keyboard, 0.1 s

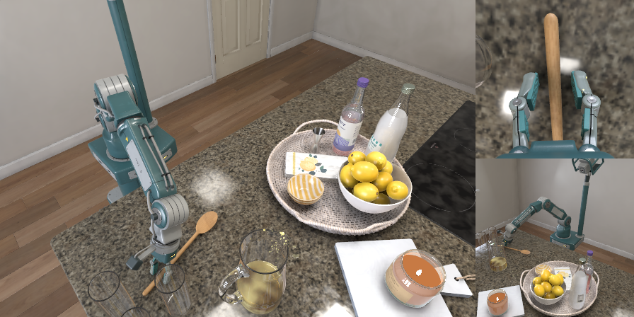R -208 763 354, -23 92 -33, -83 0 56, 32. Base. Camera 776, -1 70 72, 100 1 0

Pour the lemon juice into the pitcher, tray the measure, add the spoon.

-
